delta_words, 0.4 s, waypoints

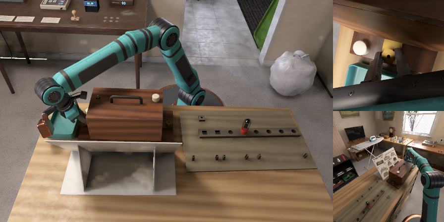R -300 906 804, 40 89 22, 45 2 -89, 25. Camera 954, 4 72 69, 100 -5 0

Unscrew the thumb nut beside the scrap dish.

R left 1 down 1 near 2 tipnear 1 ccw 19 tipright 1 open 15
